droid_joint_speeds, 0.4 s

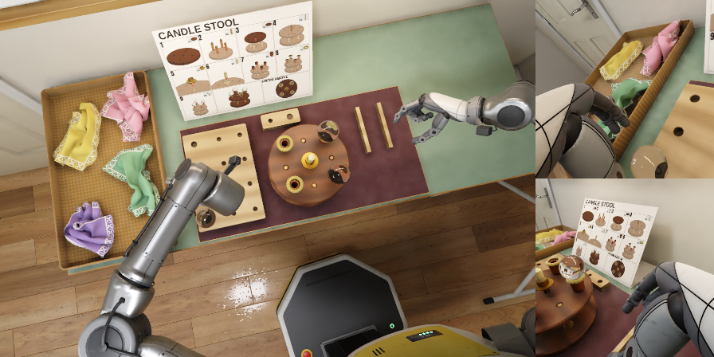R joints 48 76 -51 99 -67 43 -169, 589 -220 202, -20 54 -82, 94 34 0, 35, tips 13 16 134, 17 86 136, 7 47 80, -11 43 71. L joints 65 69 -61 103 -127 97 -80, 619 354 143, -1 0 -100, -57 -82 1, 71, tips 11 -7 134, 26 -94 135, 7 -95 135, -11 -43 71. Torso joints 690. Base. Camera 423 217 1087, 17 -6 -98, -30 -95 0

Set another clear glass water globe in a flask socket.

[0.00, 0.00, 0.00, 0.00, 0.00, 0.00, 0.00, 0.66, 0.000, 0.000, 0.000, 0.000, 0.000, 0.000, 0.000, 0.000, 0.000, 0.000, 0.000, 0.000, -0.11, -0.08, -0.08, -0.04, -0.14, -0.09, 0.10, 0.31, 0.000, 0.000, 0.000, 0.000, 0.000, 0.000, 0.000, 0.000, 0.000, 0.000, 0.000, 0.000, 0.000, 0.000, 0.000, 0.000]
